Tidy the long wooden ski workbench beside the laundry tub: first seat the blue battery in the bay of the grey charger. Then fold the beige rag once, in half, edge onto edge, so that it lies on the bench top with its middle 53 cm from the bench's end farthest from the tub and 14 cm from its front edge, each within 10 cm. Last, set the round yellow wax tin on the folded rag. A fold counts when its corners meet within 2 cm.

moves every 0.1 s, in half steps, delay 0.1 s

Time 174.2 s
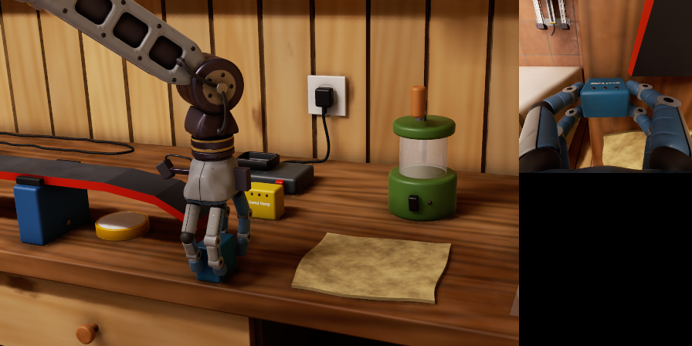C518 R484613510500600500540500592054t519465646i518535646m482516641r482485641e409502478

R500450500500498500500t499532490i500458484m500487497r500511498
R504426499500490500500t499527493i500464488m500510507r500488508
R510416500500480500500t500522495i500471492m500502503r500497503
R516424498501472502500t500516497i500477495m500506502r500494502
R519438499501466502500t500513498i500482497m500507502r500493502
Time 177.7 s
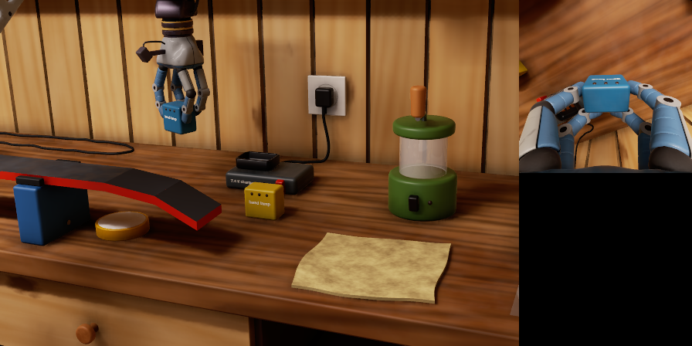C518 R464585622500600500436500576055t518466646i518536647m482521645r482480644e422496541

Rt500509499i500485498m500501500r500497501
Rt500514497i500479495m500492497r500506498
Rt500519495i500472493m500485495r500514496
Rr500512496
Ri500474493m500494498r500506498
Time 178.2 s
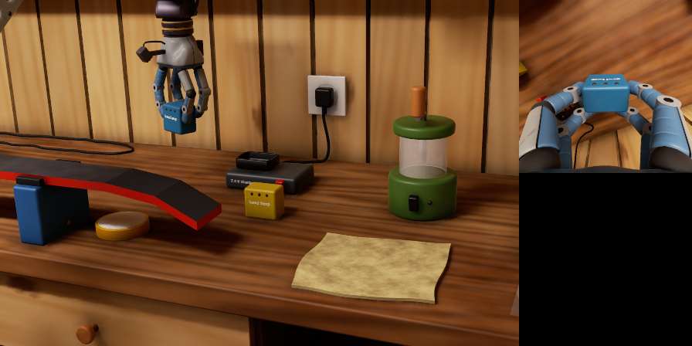C518 R464585622500600500436500576054t518466647i518536647m482515642r482485643e422496541

Rt500515497i500477495m500504502r500497501
Rt500512498i500481497m500511504r500491503
Rt500510498i500485497m500512504r500489503
R513500498500496500500t500509498i500487498
R538504495500488500500t500510498i500485498m500502500r500497501
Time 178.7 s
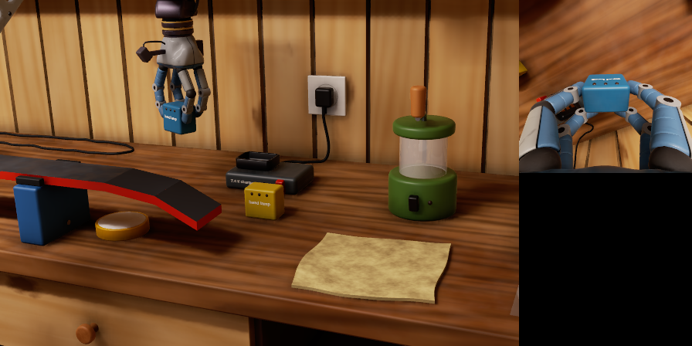C518 R464585622500600500435500576055t518466647i518536647m482522645r482480644e423497541

R565508491500480500500t500514497i500480496m500494498r500504499
R585510488500474500500t500517496i500474494m500489496r500510497
R598510486500470500500t500518495i500473493m500489496
R606514486500468500500t500517496i500475494m500495498
R598512486500468500500t500515497i500478495m500503502r500499501
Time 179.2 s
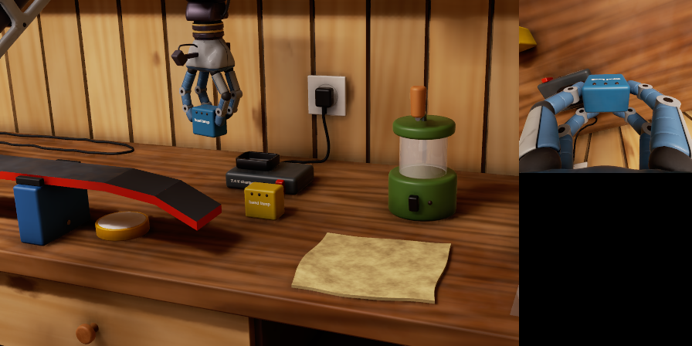C518 R486588619500600500419500559054t518466646i518536647m482513642r482487642e435506542

R584510487500472500500t500513497i500481496m500508503r500494502
R562506490502480499500t500511498i500483497m500509503r500492503
R543506494502488499500t500510499i500485498m500507502r500493502
R525502497500492500500t500510498i500485497m500502500
R516502498t500513497i500482496m500497499r500501499
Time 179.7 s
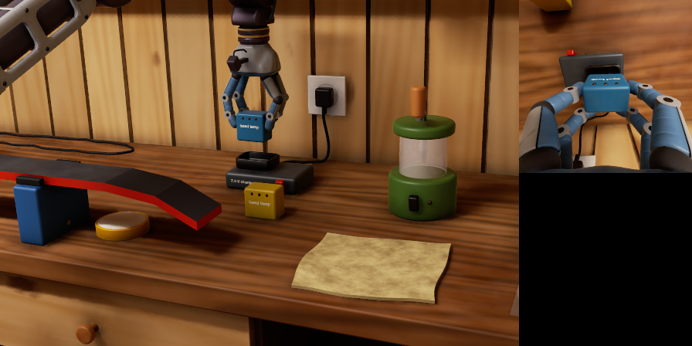C518 R501590617500600500411500545055t518465647i518536647m482522645r482479645e444516543

R507500500499498498500t500514497i500480495m500494498r500504498
Rt500515497i500478495m500493498r500506498
hold
Rm500499500r500502500
Rt500514497i500480496m500503501r500499501
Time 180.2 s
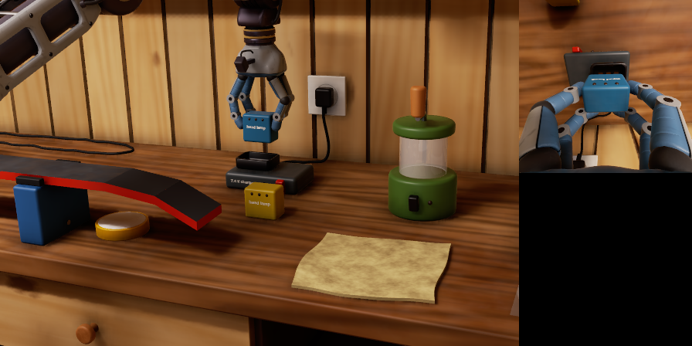C518 R502590616500600500410500544054t518466647i518536647m482516643r482484643e444517543

Rt500512497i500482496m500505501r500497501
Rt500511498i500484497m500505501r500496501
Rm500503501r500496501
Rt500512498i500482497m500499500r500499500
R496508498503498500500t500514497i500480496m500496499r500502499
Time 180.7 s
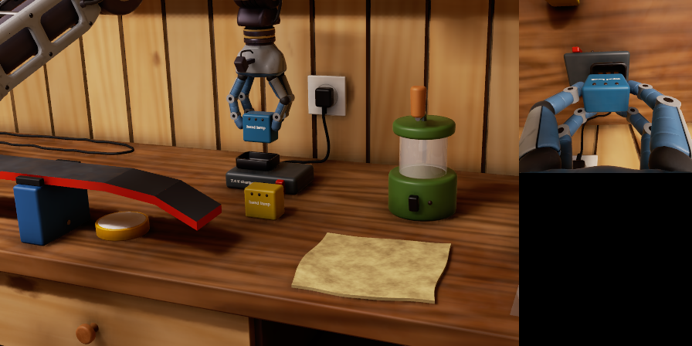C518 R502590616500600500410500543055t518465647i518536647m482520644r482480644e444517543

R489524495506496498500t500515497i500479496m500495499r500504499
R488534494508496497500r500503499
R490534497t500514497i500480496m500499500r500501500
R496530498502500499500t500513497i500481496m500502500r500499500
R500528500t500512498i500483497m500504501r500497501
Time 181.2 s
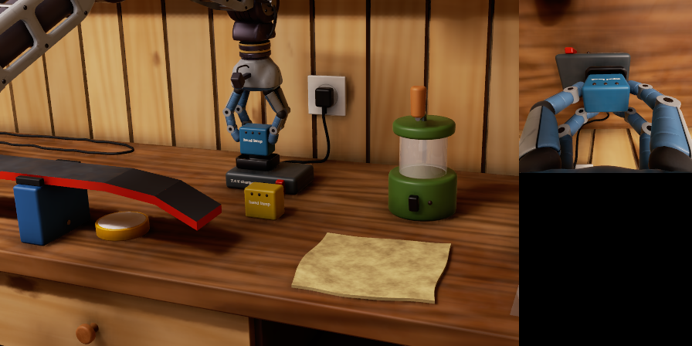C518 R500598616502600504409500542055t518466647i518536647m482518644r482483643e443513541

R500526500t500511498m500504501r500496501
R500528500m500502501r500497501
R499518498t500512498r500499500
R500508500t500513497i500481496m500498499r500502499
Rt500514497i500480496m500497499r500503499
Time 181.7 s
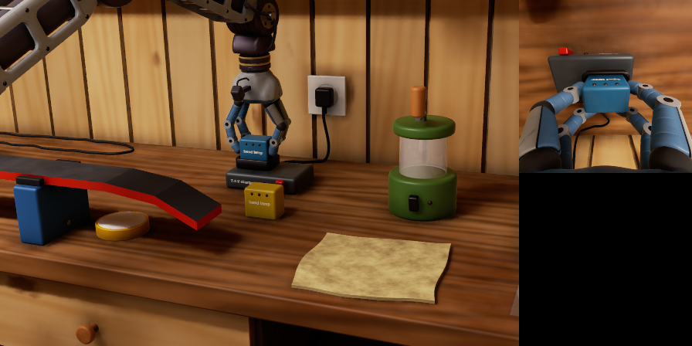C518 R500602616502600504409500542054t518466647i518536647m482520644r482481644e443514542

hold
Rt500513497i500481496
Rt500506499i500491499r500500501
Rt500499500i500500501m500501500r500499500
Ri500501500m500502500r500498500
Rr500498500
Rt500499500i500501500m500503500r500498500
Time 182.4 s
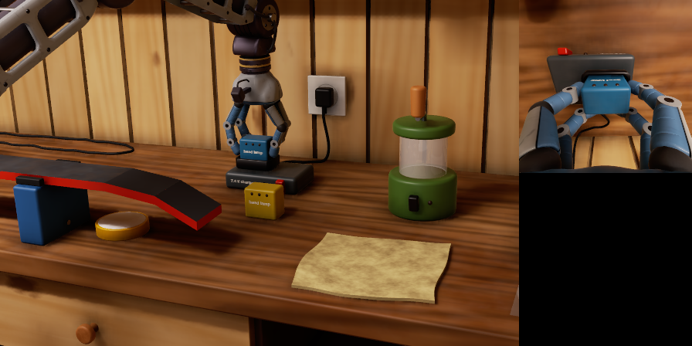C518 R500603616502600504409500542059t518464647i518538647m482520644r482481644e443515542

Ri500501500r500497500
Rt500495500i500505500m500507501r500493501
R500500500t500492500i500508500m500515502r500484502
Rt500491500i500509500m500520502r500480502
Rt500495500i500505500m500517502r500483502
Rt500499500i500501500
